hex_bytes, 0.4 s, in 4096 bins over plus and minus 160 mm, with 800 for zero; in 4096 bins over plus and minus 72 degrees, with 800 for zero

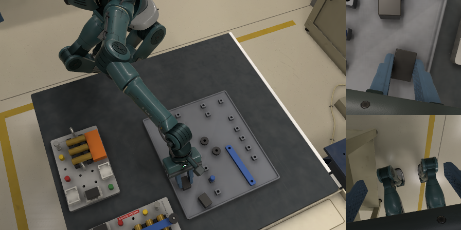R -601 806 889, 0 100 0, -63 0 77, 110. L 82 1008 339, 15 93 -33, -91 1 -41, 28. Base. Camera 1034, 4 86 51, 100 -4 0

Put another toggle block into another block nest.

80080080080080080000081D8047A7800800800FF4800800800
